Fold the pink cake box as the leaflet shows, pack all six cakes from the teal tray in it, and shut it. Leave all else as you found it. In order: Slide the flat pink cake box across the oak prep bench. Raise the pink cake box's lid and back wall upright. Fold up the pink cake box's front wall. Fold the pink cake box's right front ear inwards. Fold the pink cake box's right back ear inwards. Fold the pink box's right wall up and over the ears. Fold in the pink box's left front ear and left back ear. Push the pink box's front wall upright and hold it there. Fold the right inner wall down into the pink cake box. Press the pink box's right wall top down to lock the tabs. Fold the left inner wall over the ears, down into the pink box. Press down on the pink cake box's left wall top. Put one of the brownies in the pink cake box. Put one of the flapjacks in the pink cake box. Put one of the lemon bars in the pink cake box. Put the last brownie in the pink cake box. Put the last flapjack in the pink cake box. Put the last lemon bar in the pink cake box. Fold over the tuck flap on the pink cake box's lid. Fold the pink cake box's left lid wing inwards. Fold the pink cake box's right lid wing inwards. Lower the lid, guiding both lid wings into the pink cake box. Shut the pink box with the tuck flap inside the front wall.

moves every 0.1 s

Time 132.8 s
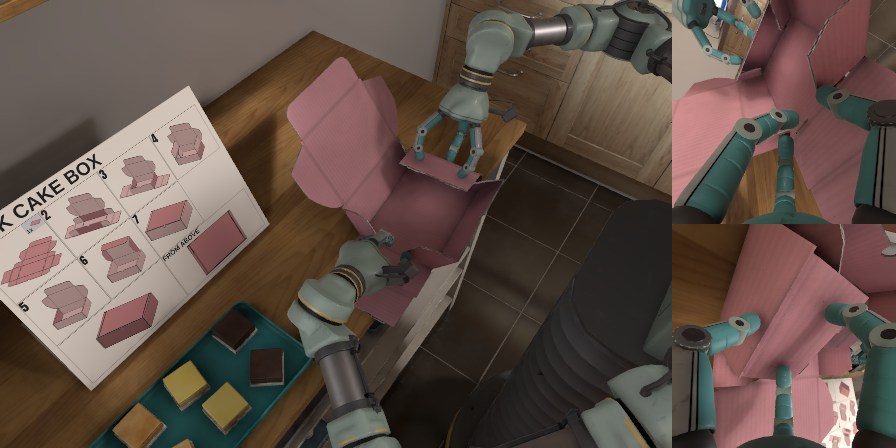C552 R556686438477589461453455424073t500466647i544524647m457525646e639636474 L526688390549535580565546440042t500541646i494504643m466482646e526672279

L504494504t500508501i507496503m494494501
L507495508t500510501i536479507m491493501
L510497513t500510501i549471504m490493501
L511499516t500505500i543475501
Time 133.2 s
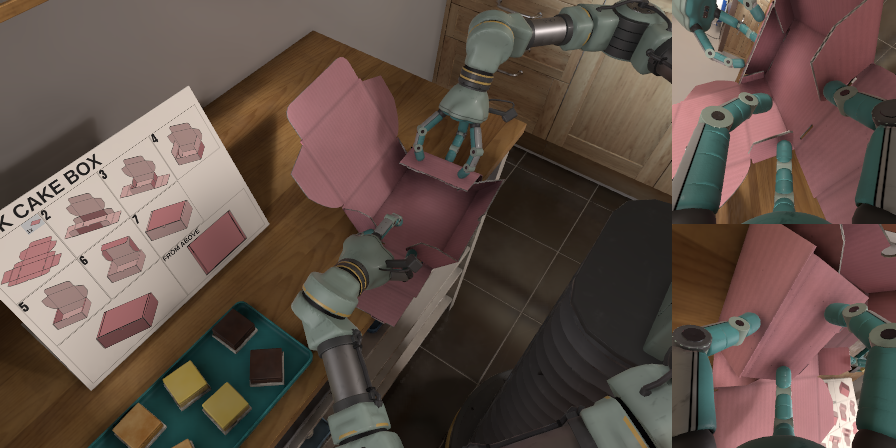C552 R556686438477589461453455424073t500466647i544524647m456524646e639636474 L527687392549534580565546440062t500549646i519489649m459477647e526672280

L512500516t500503500m496497500
L512501515
L512501514t500502500i505497499
L511500514m498499500
